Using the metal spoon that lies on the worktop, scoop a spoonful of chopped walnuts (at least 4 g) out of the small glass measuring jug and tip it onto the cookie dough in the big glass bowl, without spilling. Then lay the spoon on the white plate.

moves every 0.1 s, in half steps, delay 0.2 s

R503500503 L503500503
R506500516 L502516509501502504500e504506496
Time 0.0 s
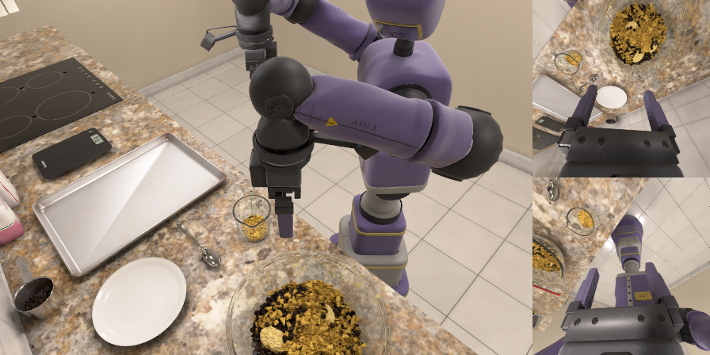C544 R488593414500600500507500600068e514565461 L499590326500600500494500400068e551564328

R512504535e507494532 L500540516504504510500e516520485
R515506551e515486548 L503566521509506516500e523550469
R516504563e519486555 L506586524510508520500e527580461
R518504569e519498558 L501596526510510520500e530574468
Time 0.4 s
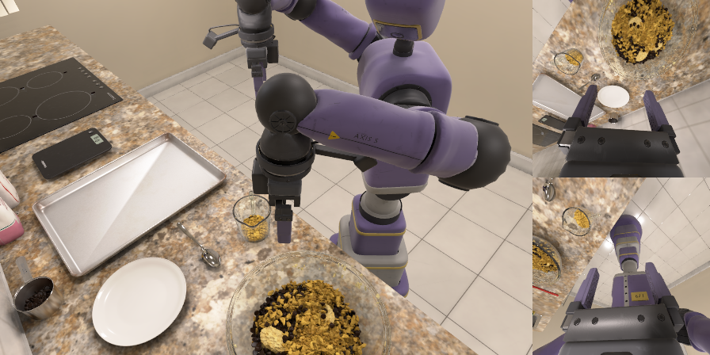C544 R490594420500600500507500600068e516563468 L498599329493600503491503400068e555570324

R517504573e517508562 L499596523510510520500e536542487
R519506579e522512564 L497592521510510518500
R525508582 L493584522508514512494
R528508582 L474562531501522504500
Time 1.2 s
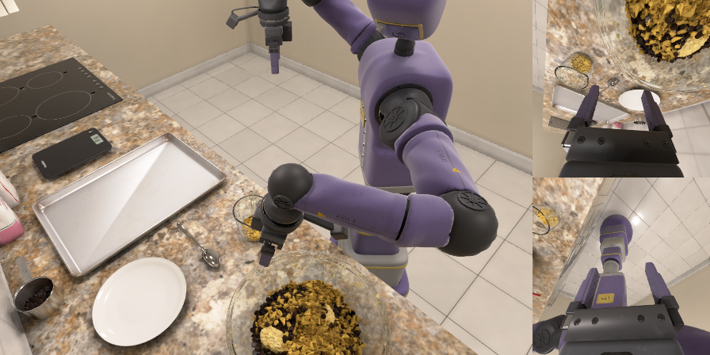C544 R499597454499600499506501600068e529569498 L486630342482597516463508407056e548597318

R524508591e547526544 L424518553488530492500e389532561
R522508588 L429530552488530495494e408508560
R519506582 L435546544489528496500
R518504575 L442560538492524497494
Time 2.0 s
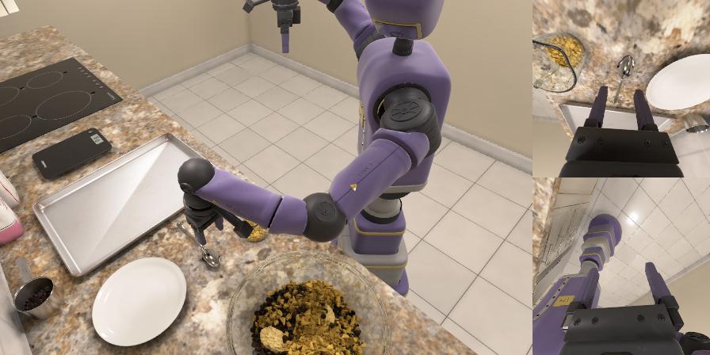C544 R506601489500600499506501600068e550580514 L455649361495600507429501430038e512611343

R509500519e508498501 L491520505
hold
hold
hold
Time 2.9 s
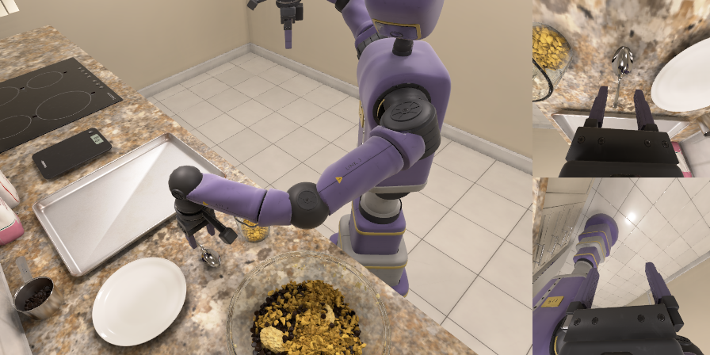C544 R508602495500600500507500600068e554580515 L452654363495600505426500433038e509612348

hold
hold
L495514512507502505494
L484532525512502511500
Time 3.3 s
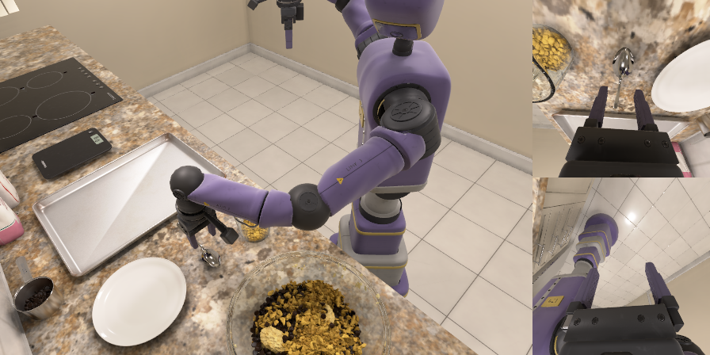C544 R508602494500600500507500600068e554580515 L452654363495600505426500433038e509613348

L481542527513500512500
L480544526512500511500
L483544520507500507500
L489542515
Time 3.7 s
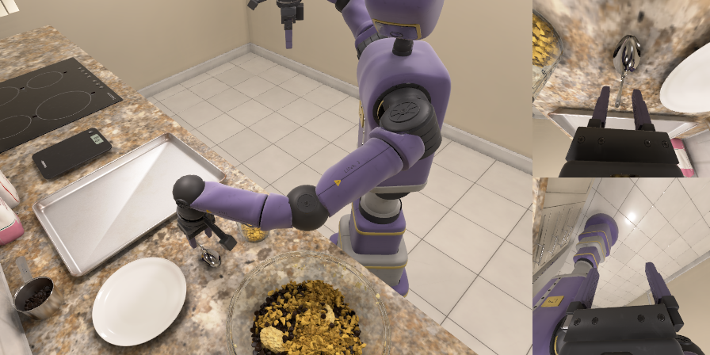C544 R508602494500600500507500600068e554580515 L447663369488598514425500434032e509617351

L492532509501500501500
L498522504
L503512500
hold
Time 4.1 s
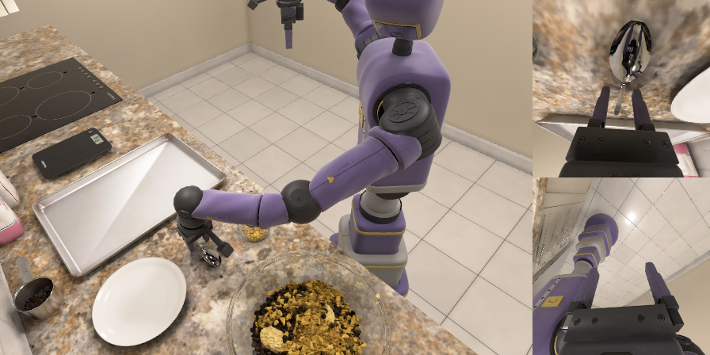C544 R508602495500600500507500600068e554580515 L445671371487598516425500434032e507619356

hold
L504498499500500500468
hold
hold
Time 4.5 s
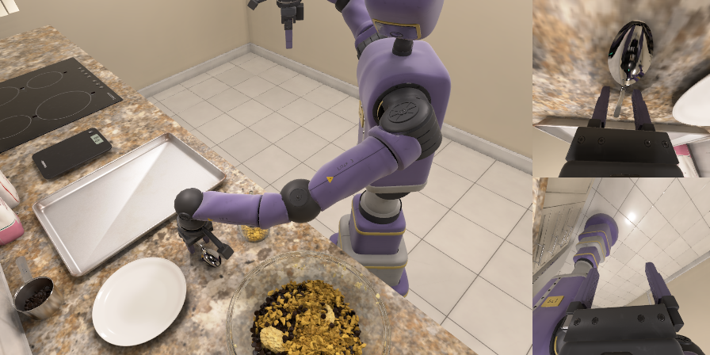C544 R508602495500600500507500600068e554580515 L444671371487598515425500434032e507619357

hold
hold
hold
hold
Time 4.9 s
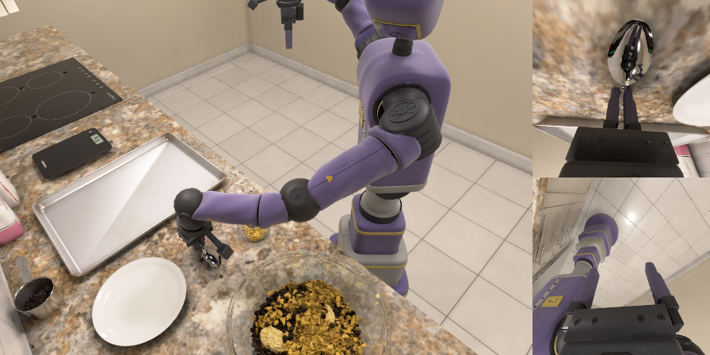C544 R508602495500600500507500600068e554580515 L444671371487598515425500434006e507619357

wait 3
L507496499
hold
L504496499
hold
hold
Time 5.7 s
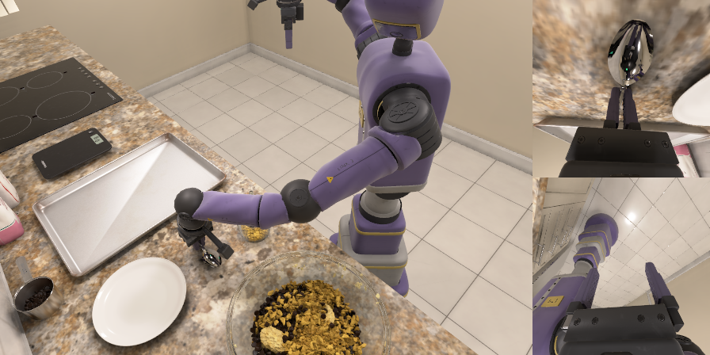C544 R508602495500600500507500600068e554580515 L445671371487598516425500434006e507619357

L508488503501510501500
L511478506501520501500
L512482508500526500500
L514490509500530500500
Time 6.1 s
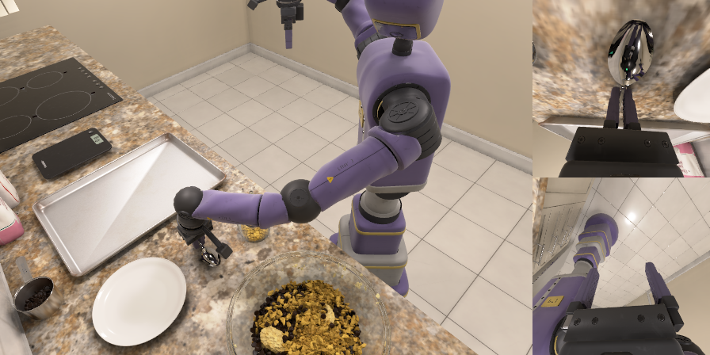C544 R508602495500600500507500600068e554580515 L445669372487598517420500440006e507618356

L512494511500532500500
L512496511500534500500
L513496512500534500500
L515496511500534500500
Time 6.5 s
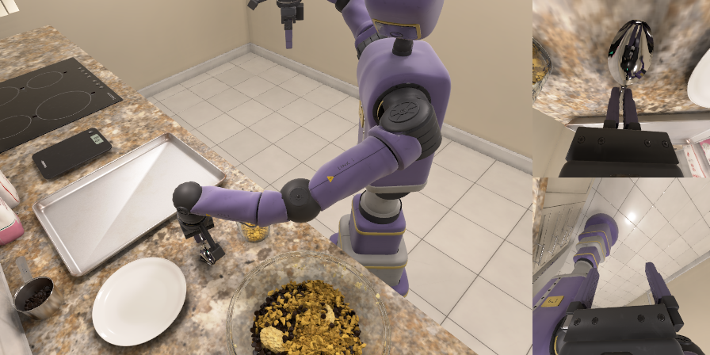C544 R508602495500600500507500600068e554580515 L447668374492598519408500461006e507618356

L514498509500534500500
L512500511500534500500
L512500511500534500500
L513498512500532500500
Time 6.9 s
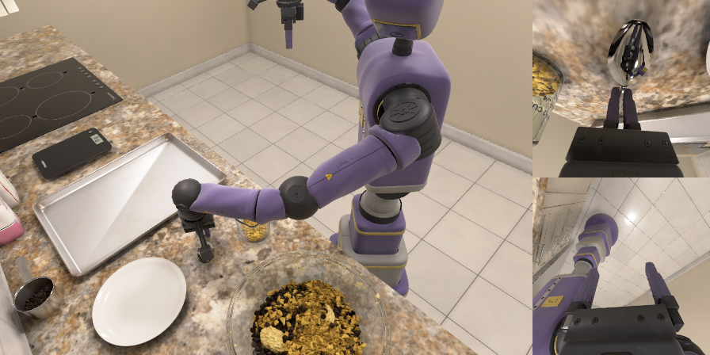C544 R508602495500600500507500600068e554580515 L449668377497598521401500487006e506617358

L512498511500530500500
L511500509500528500500
L511502509500526500500
L512504508500522500500
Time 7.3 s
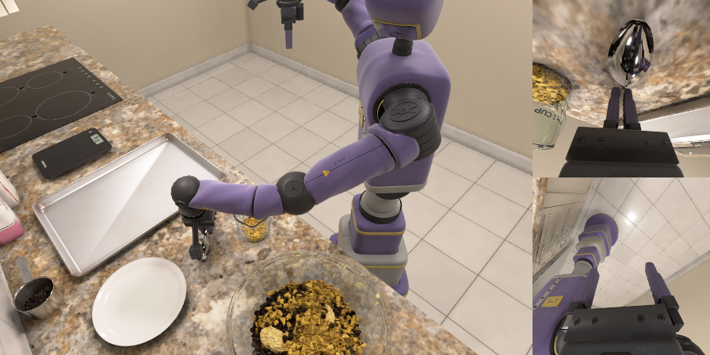C544 R508602495500600500507500600068e554580515 L450668380503598521401500511006e505617361

L511510506500516500500
L508516503500512500500
hold
hold
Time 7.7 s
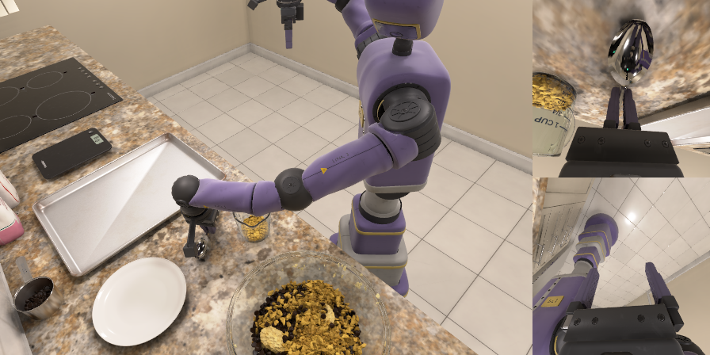C544 R508602495500600500507500600068e554580515 L451671381506598520403501524006e504617364

L506498498
L507498499501500501500
L507498499
hold
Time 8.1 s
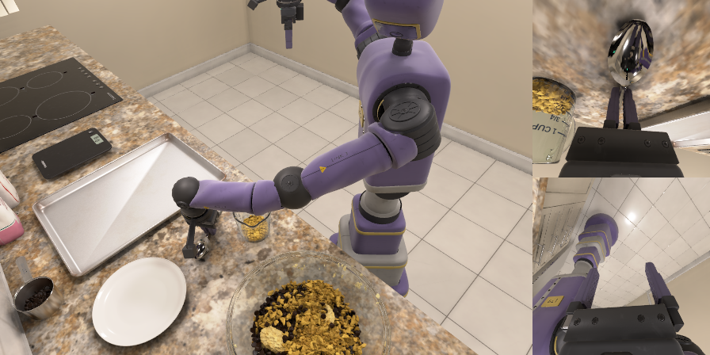C544 R508602495500600500507500600068e554580515 L451671381505598520403500525006e504617363

hold
hold
L507498499500500500528
hold
hold
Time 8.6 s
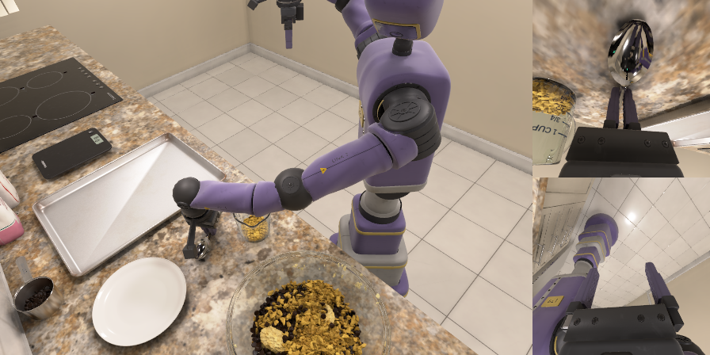C544 R508602495500600500507500600068e554580515 L451671381505598520403500525007e505618363

hold
hold
hold
L506494500496500501500
L506490500487500503500
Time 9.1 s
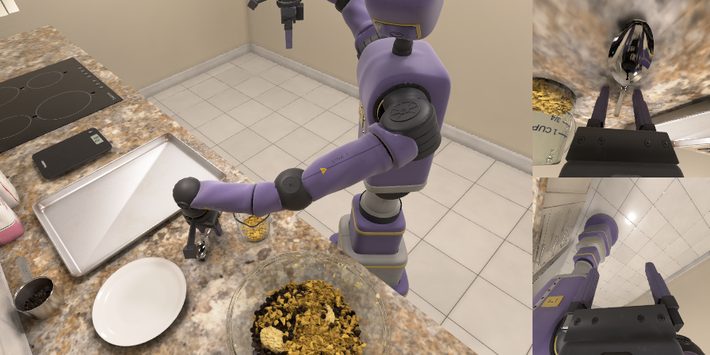C544 R508602495500600500507500600068e554580515 L451671381505598520403500525034e505618363

L508490501481500506500
L508488503477500507500
L508488506474500507500e495490507
L507488505471500507500
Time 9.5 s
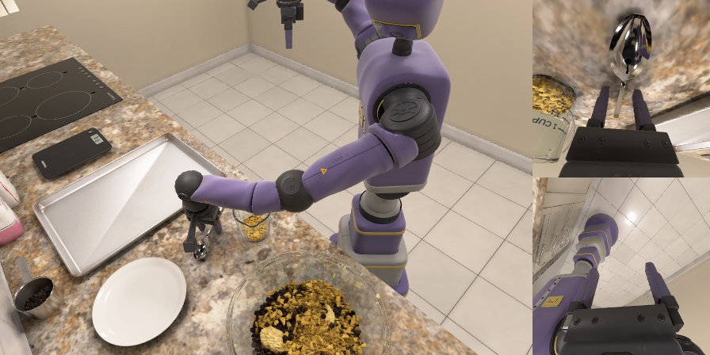C544 R508602495500600500507500600068e554580515 L452670382502600509403500525034e505618362

L507488505470500508500
L508488506470500508500
L508490506470500508500
L505490506470500508500
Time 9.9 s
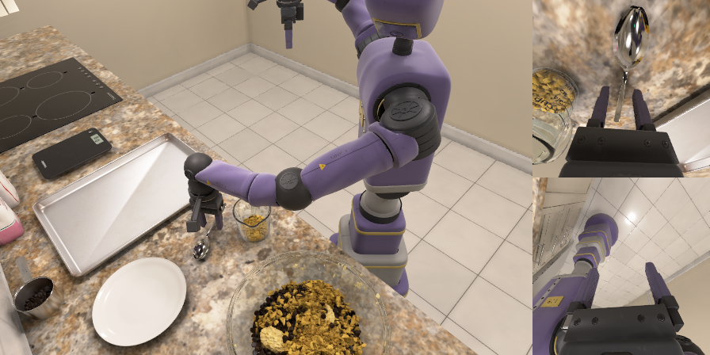C544 R508602495500600500507500600068e554580515 L452667383496599486403500525034e504616364

L505490506470500508500
L507492505470500508500
L507494505471500507500
L507494505471500507500
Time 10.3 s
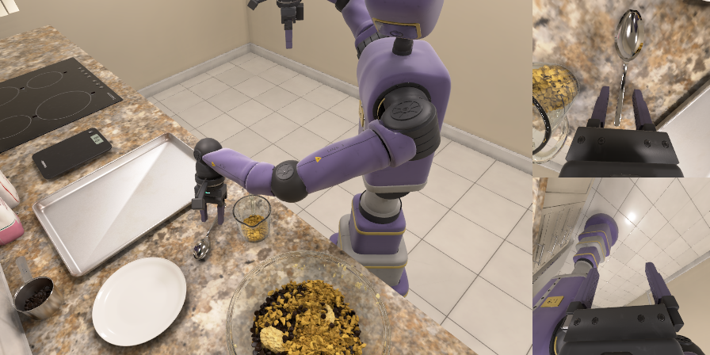C544 R508602495500600500507500600068e554580515 L453665385490593463403500525034e503616369

L507494505471500507500
L505494506474500507500
L504494504476500506500
L505494503478500506500
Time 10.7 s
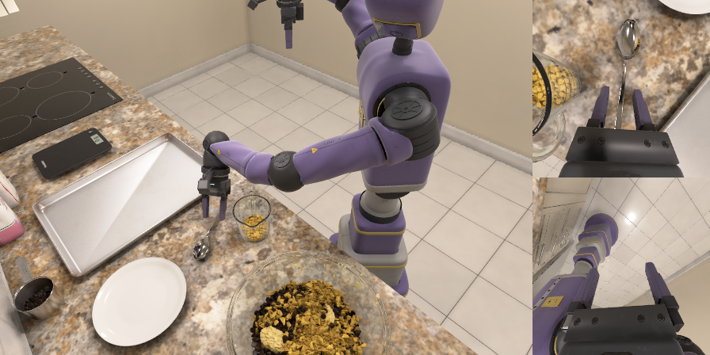C544 R508602495500600500507500600068e554580515 L453665387485581444403500525034e502616377

L506496500486500505500
L504498499491500502500
hold
hold
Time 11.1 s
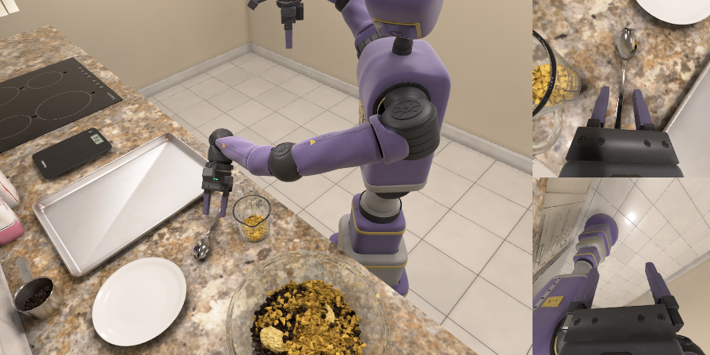C544 R508602495500600500507500600068e554580515 L454664388483572433403500525034e503617383

hold
hold
L504498496
L505498493
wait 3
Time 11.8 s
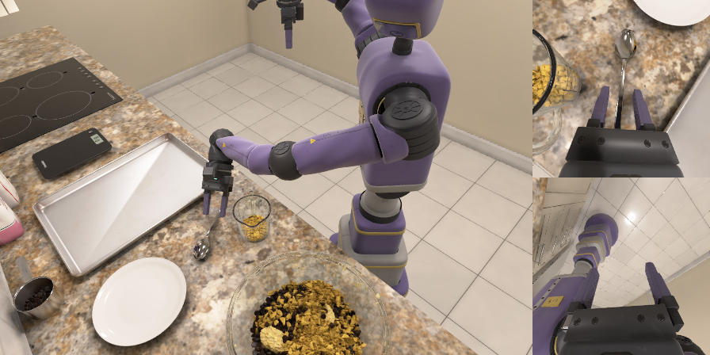C544 R508602495500600500507500600068e554580515 L454664388483572432403500525034e503617383

L505516503503502500505
L507532507
L507530505500500500500
L506522498499500501497
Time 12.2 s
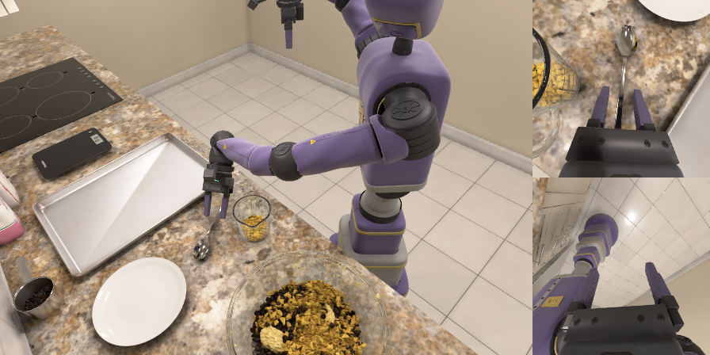C544 R508602495500600500507500600068e554580515 L454668389482572433403500526039e504619385

L504510496
hold
hold
L504498496501500499464
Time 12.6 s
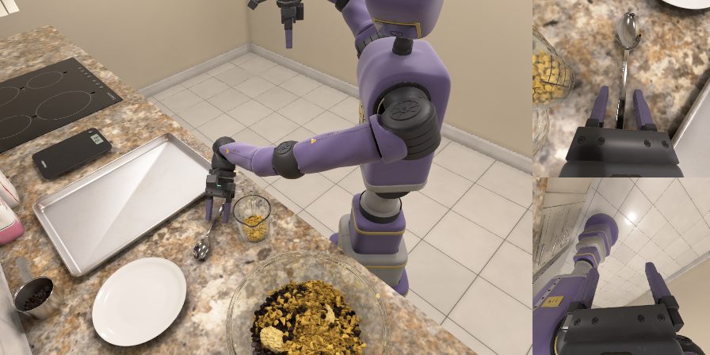C544 R508602495500600500507500600068e554580515 L454671389482572433403500526036e505620387

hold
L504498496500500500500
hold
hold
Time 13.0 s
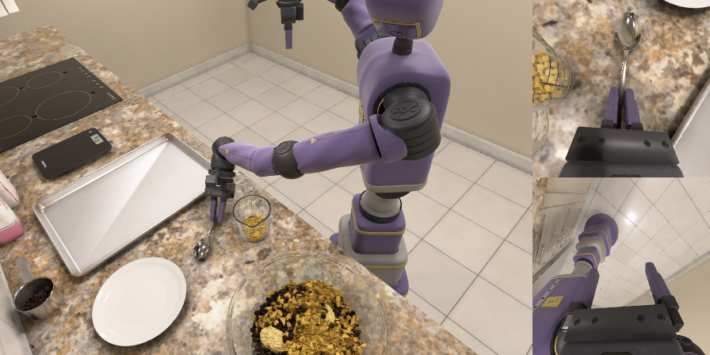C544 R508602495500600500507500600068e554580515 L454671389482572433403500526009e505620387

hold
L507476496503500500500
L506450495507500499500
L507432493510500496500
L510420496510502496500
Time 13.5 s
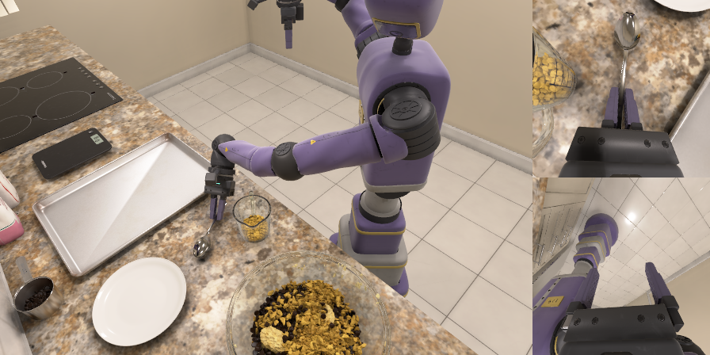C544 R508602495500600500507500600068e554580515 L454666389482574435403500526010e503618382

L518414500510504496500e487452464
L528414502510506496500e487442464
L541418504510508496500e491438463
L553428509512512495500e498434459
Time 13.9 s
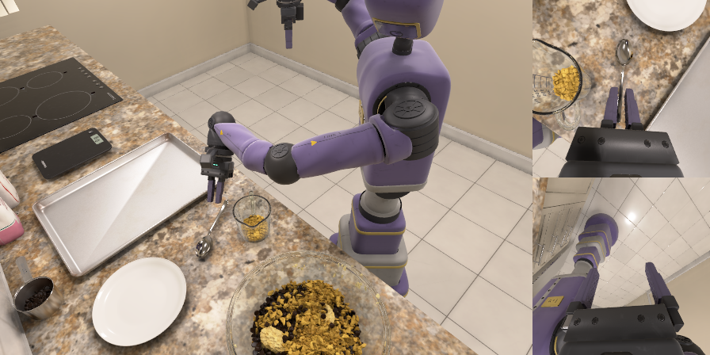C544 R508602495500600500507500600068e554580515 L457648389482579442405500530010e501608372

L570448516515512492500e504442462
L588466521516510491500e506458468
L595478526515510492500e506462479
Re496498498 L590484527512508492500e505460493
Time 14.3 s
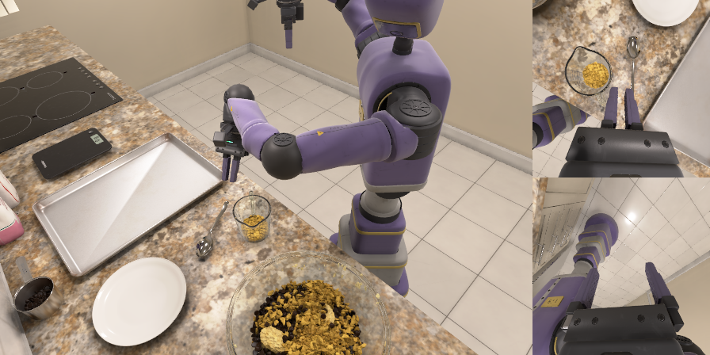C544 R508602495500600500507500600068e554580515 L472636393479585452408499539010e501596363

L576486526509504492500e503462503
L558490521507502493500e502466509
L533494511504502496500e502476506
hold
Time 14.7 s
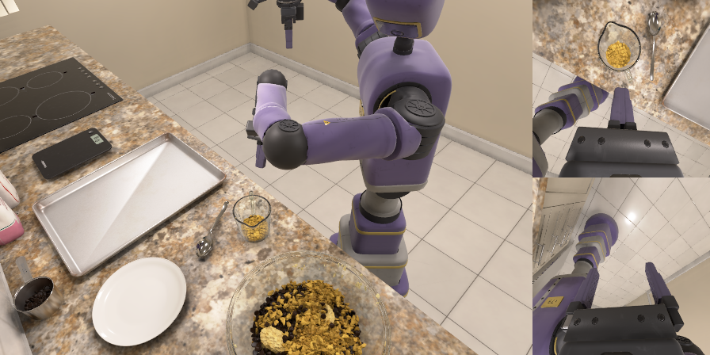C544 R508602495500600500507500600068e554580515 L488633399480589460410499543000e502587362

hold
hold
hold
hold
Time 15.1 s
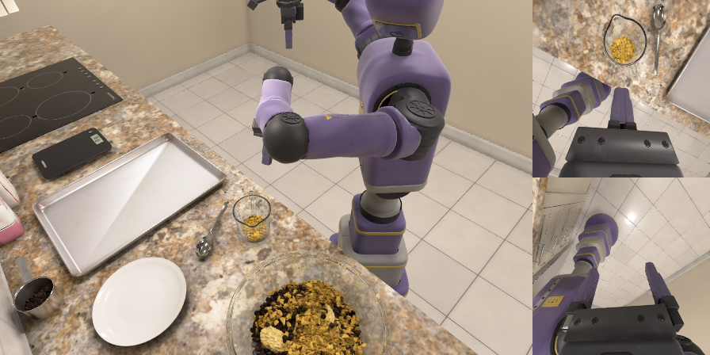C544 R508602495500600500507500600068e554580515 L489633400481590460410500544000e502586362

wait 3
L482508492496498504534e500494506
L459518483491494505500e499490511
L440528481488492505500e496498520
L429534477485490508500e491514529
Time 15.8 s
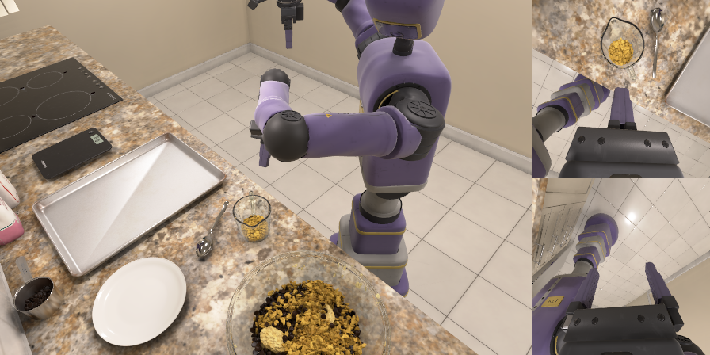C544 R508602495500600500507500600068e554580515 L485635398480588457409500542012e502585364

L428538476484490509500e489524533
L431540476484490509500
L432542475483490507500
L432544472483490507500
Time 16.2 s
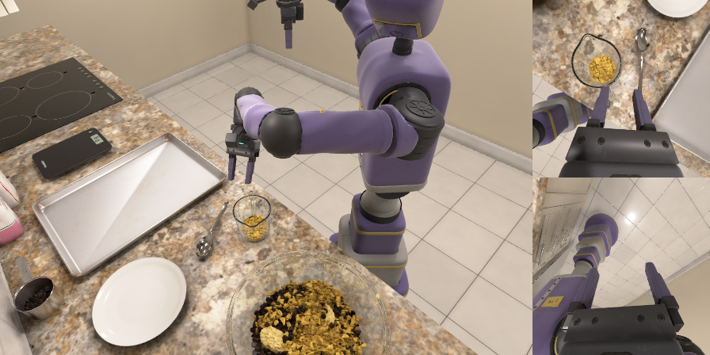C544 R508602495500600500507500600068e554580515 L468644393480581445406500534034e500589370

L445554477485492508500
L461562483490494506500
L482558492494498505500
L497548497496502504500
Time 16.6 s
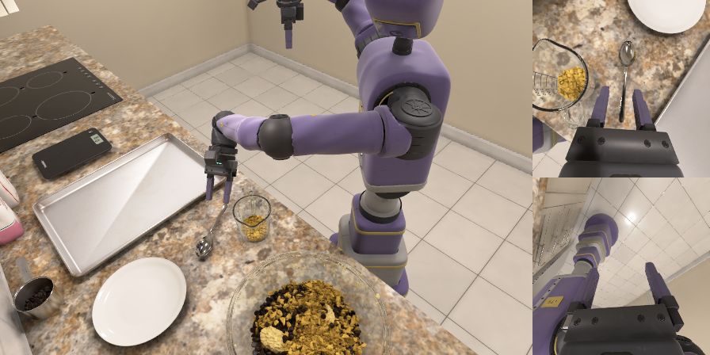C544 R508602495500600500507500600068e554580515 L455656389482573434404501527034e500601381

L501528499
L503508497
hold
hold
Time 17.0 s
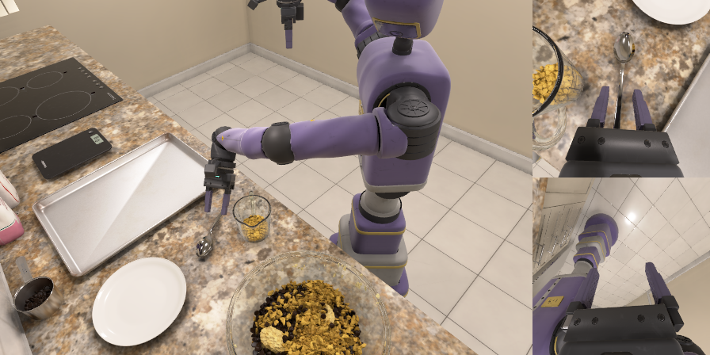C544 R508602495500600500507500600068e554580515 L455663389481572433404500527034e500606384

hold
hold
L504520499501500504494
L506538500502500506500
L506534500501500504500
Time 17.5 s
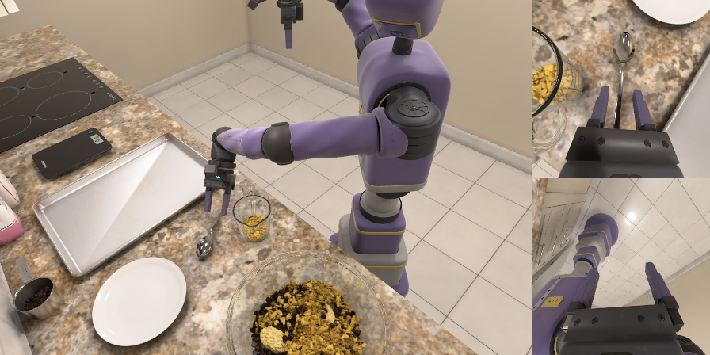C544 R508602495500600500507500600068e554580515 L454665389480572433404498528034e501607384

L506524500
L504512499501500501500
hold
hold
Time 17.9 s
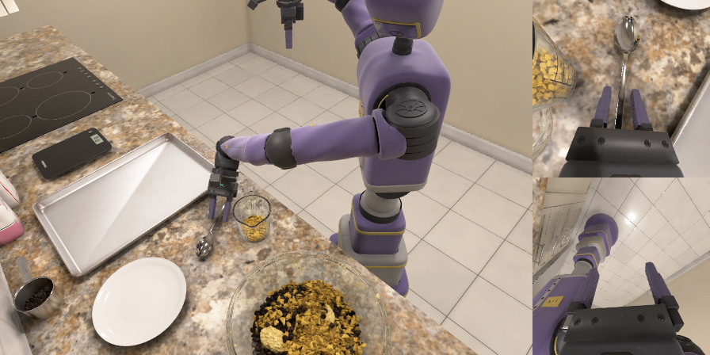C544 R508602495500600500507500600068e554580515 L455671389479572433404496527029e502611386

L503500497500500500472
hold
hold
hold
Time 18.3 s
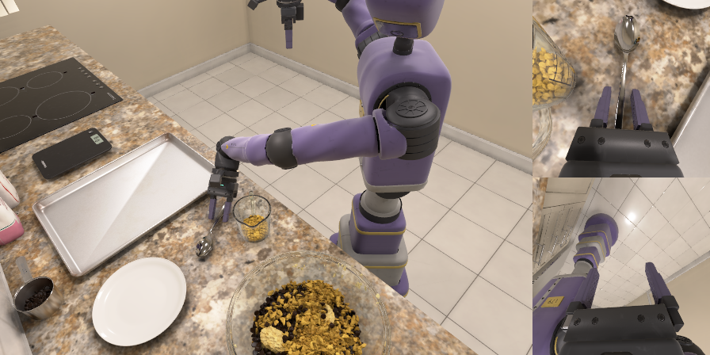C544 R508602495500600500507500600068e554580515 L455671389479571433404497527029e502611386

hold
hold
hold
L504498496
hold
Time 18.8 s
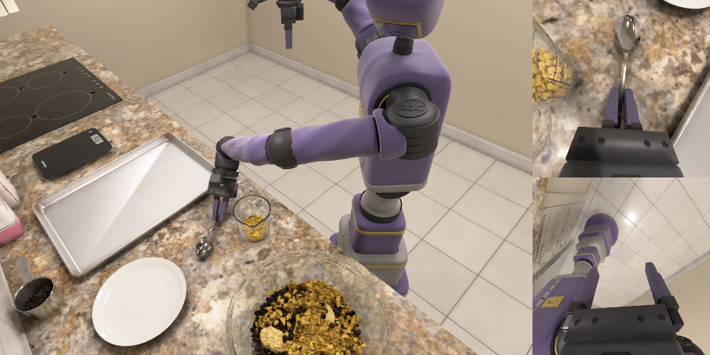C544 R508602495500600500507500600068e554580515 L455671390479571433404496527009e502611386

hold
L504478496504500499500
L506454498507500496500
L507440499509500495500e488454481
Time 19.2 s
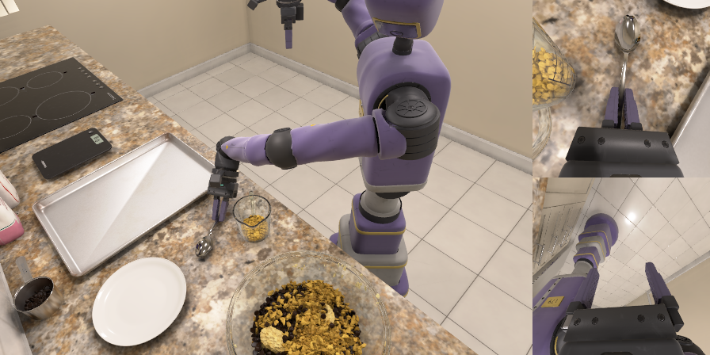C544 R508602495500600500507500600068e554580515 L455670390479572434404497527009e501610385

L510432499507502493500
L518424500507504493500
L527418500509504495500
L535420504509508495500
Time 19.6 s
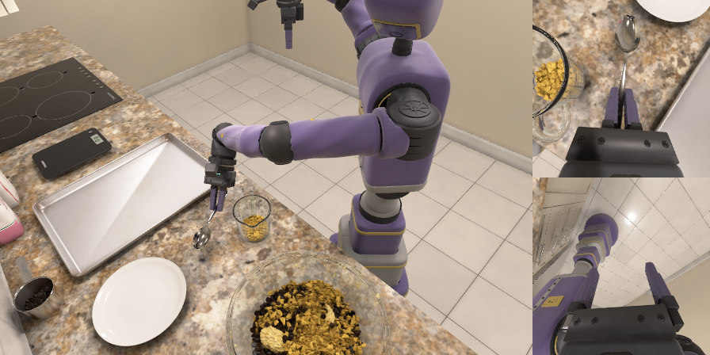C544 R508602495500600500507500600068e554580515 L456657390480577439404498529009e499598377

L543426507510510494500
L562442512515510492500
L580460520516512491500e512464465
L589474522515510492500e513460481
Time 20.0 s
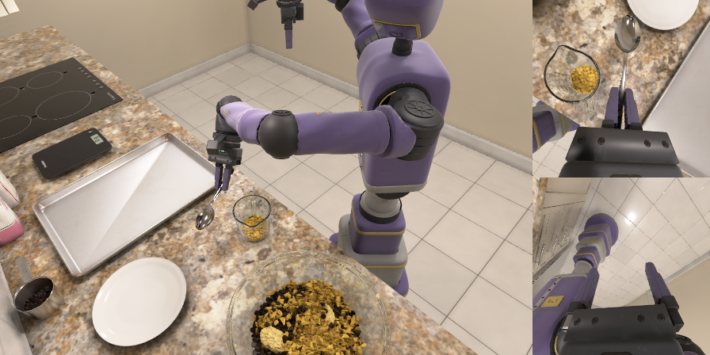C544 R508602495500600500507500600068e554580515 L464640392479582447406499535009e501587367

L589484522512508492500e511468488
L577490520510506494500
L557492516507504493500
L532496506
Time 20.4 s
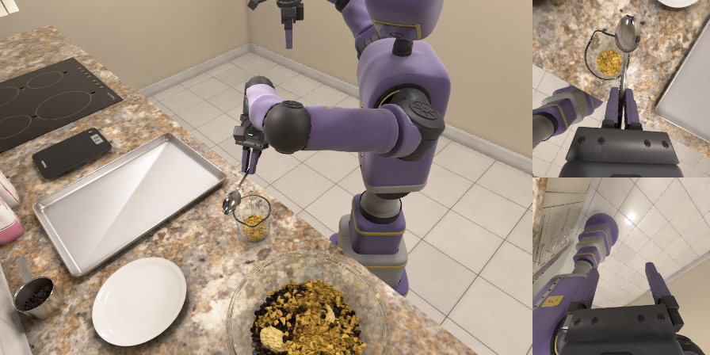C544 R509602495500600500507500600068e554580515 L482635397479588458410499543009e503580363

L513498499501500499500
hold
hold
hold
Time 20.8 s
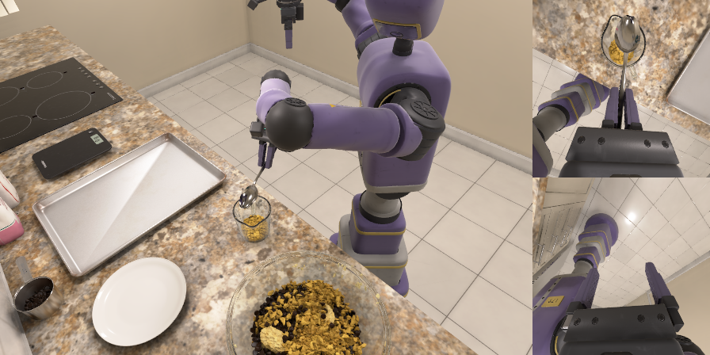C544 R508602495500600500507500600068e554580515 L488635399480590460410500544009e504580363

hold
L501500499
L500500500
hold
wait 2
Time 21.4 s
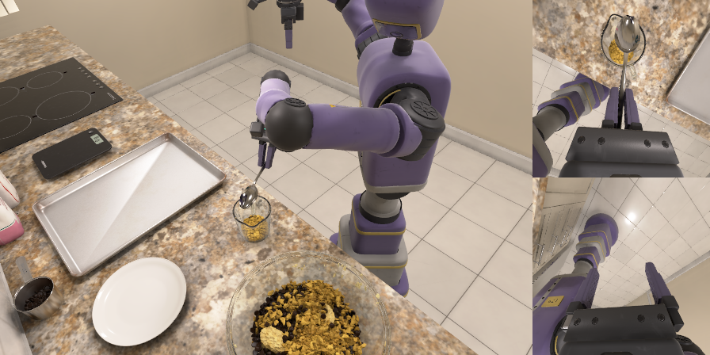C544 R508602495500600500507500600068e554580515 L488635399481590460410500543009e503580363

L503496500510500496500
L504492502519500491500
L504490499526500487500
L503488497532500485500
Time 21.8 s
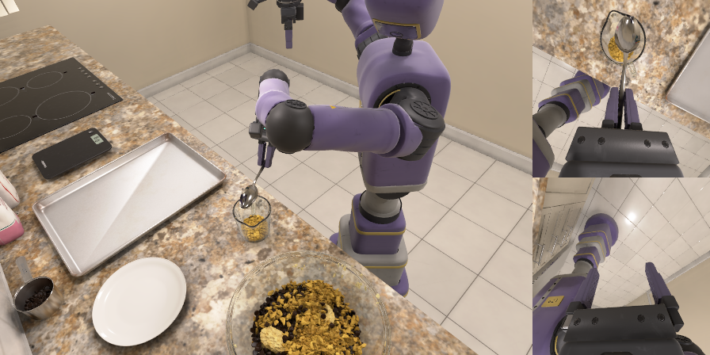C544 R508602495500600500507500600068e554580515 L488634400484593467410500543009e504581360

L502488496534500484500
L500490494532500485500
L498492491532500485500
L498494489534500484500
